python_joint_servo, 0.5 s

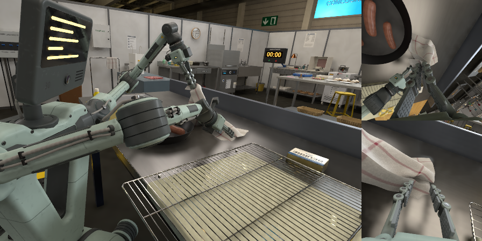R joints 109 -24 -104 63 -101 32 46, 544 447 948, 42 71 -56, 86 -52 0, 47. L joints 37 101 12 104 -80 113 172, 381 516 1130, 42 12 -90, 29 92 26, 3. Torso joints 281. Camera 510 -400 1268, -18 93 -32, 98 20 5
right.servo_j([1.905, -0.411, -1.811, 1.097, -1.770, 0.558, 0.808])
right.gripper.move(0.047)
left.servo_j([0.645, 1.760, 0.214, 1.808, -1.402, 1.964, 3.008])
left.gripper.move(0.003)
torso.move(0.281)

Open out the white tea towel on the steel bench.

right.servo_j([1.782, -0.409, -1.726, 1.078, -1.907, 0.620, 0.778])
left.servo_j([0.639, 1.765, 0.216, 1.805, -1.398, 1.959, 3.007])
left.gripper.move(0.006)
torso.move(0.279)
